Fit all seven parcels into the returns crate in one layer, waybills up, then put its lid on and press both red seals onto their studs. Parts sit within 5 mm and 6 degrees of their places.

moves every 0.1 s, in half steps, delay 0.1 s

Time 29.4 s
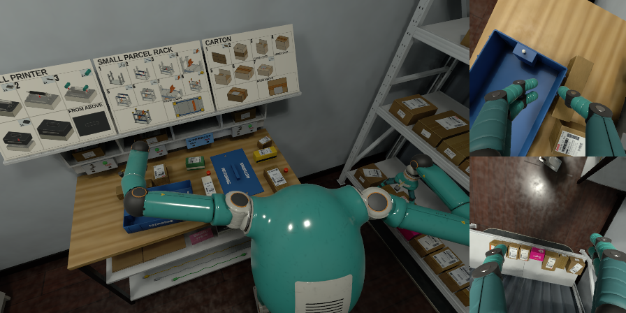C547 R676749410500600500442500582126t500425646i512574647m488574647e686694336 L372734424464592486442490581040t500529646i512473647m488473647e413668361

L484506519500512500500
L481508523500514500500
L481510525500516500500
L481510525500516500500
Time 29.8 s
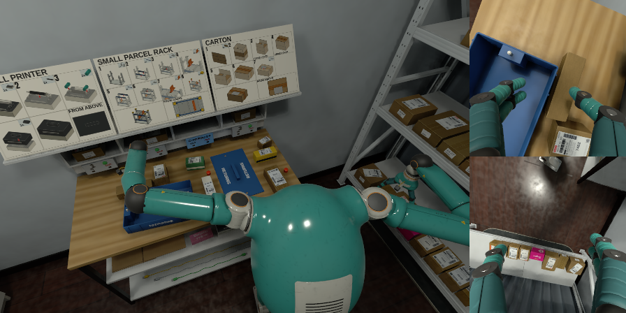C547 R676749410500600500442500582126t500425646i512574647m488574647e686694336 L369735428463592489449490586069t500543646i512457647m488458647e413668364

L481510523500516500500
L481510523500516502500
L481508523500514502500
L481508523500514500500
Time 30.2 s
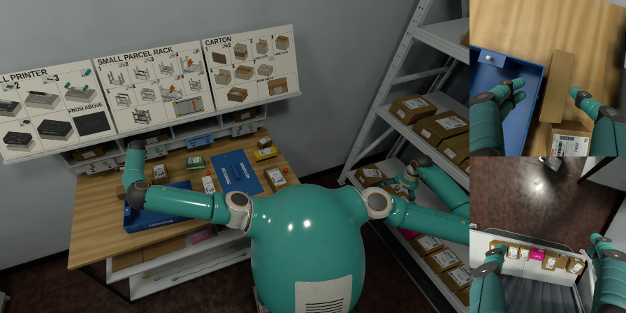C547 R676749410500600500442500582126t500425646i512574647m488574647e686694336 L365737433462592493460490591069t500543646i512457647m488457647e413669368

L481508523502516500500
L481508523502516500500
L481508523500514500500
L481510525500514500500
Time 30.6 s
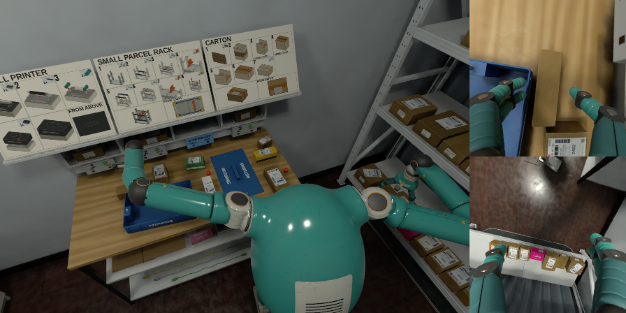C547 R676749410500600500442500582126t500425646i512574647m488574647e686694336 L361739438461592498470490595069t500543646i512457647m488457647e413670372

L483512523500512500500
L487516518500508500500
L491522515500506500500
L494524511
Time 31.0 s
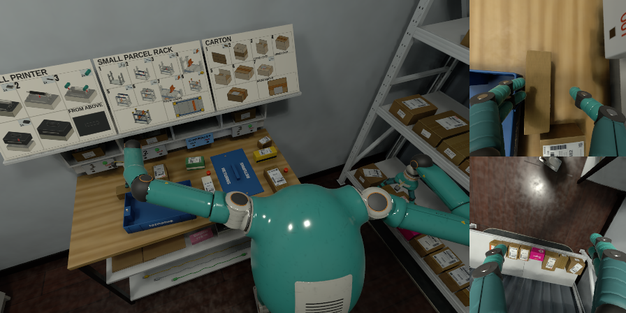C547 R676749410500600500442500582126t500425646i512574647m488574647e686694336 L358742443462592500477490597069t500543646i512457647m488457647e413672377

L497524507
L497520506
L499514504
L499508504
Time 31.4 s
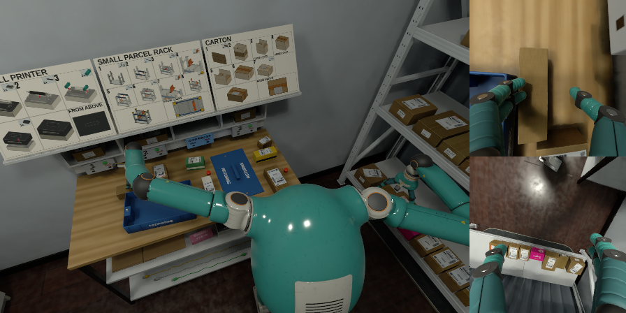C547 R676749410500600500442500582126t500425646i512574647m488574647e686694336 L357747445462592501478490597069t500543646i512457647m488457647e413674380

L500504502
hold
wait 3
L500500502
L500502502
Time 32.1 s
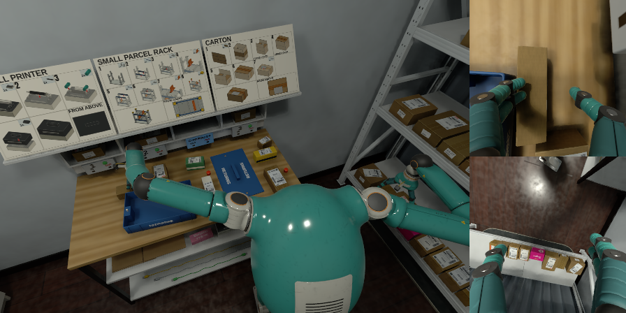C547 R676749410500600500442500582126t500425646i512574647m488574647e686694336 L357748445461592501478490597069t500543646i512457647m488457647e413675381

hold
L500504500
L500504500
L502506500
L502508500m500499500
L500500500
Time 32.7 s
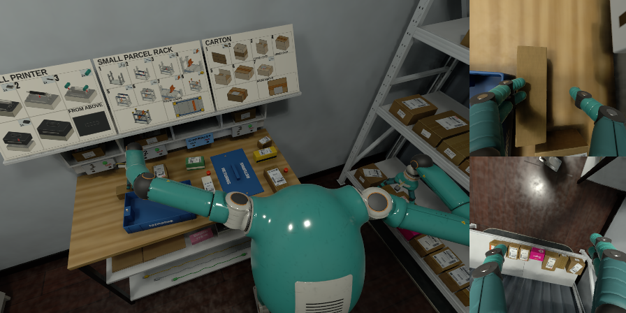C547 R676749410500600500442500582126t500425646i512574647m488574647e686694336 L357748445461592500478490597069t500543646i512457647m488458647e414675381

Lm500499500
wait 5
L500504500
L500506500
L500508502
L499506504
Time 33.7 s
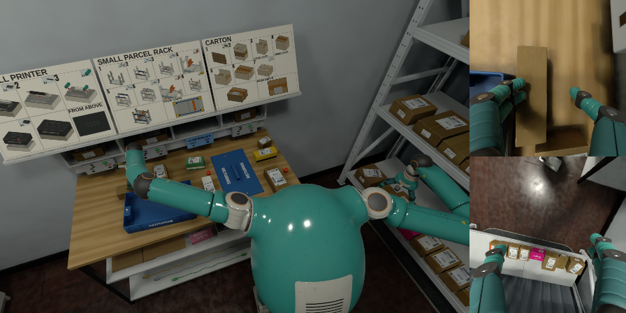C547 R676749410500600500442500582126t500425646i512574647m488574647e686694336 L357748445461592501478490597069t500543646i512457647m488457646e414675381

L499506508
L498506510
L496506509m500501501
L496504511
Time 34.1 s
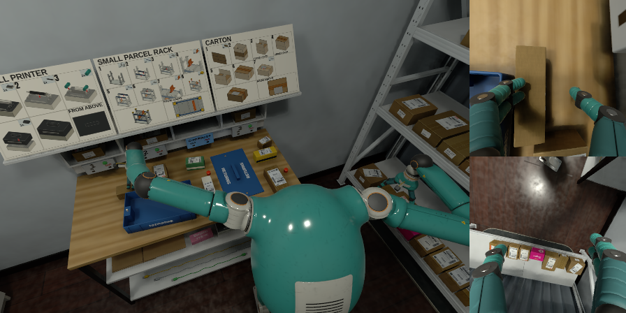C547 R676749410500600500442500582126t500425646i512574647m488574647e686694336 L357748446462592500478491597070t500543646i512457647m488455646e414676383

L496504511m500504501
L498506512m500505501
L498506512m500506501
L498506512m500507501
